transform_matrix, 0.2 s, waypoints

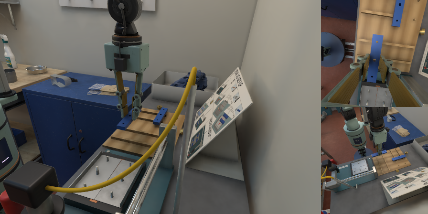R 639 180 120, 0 3 -100, 100 0 0, 29. Camera 899 -373 439, -23 87 -44, 96 28 5
matrix: -0.001 1.000 0.004 0.639 1.000 0.001 0.028 0.180 0.028 0.004 -1.000 0.120; gripper: 0.029

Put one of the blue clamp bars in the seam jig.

matrix: 0.000 1.000 0.001 0.639 1.000 0.000 0.002 0.116 0.002 0.001 -1.000 0.120; gripper: 0.000
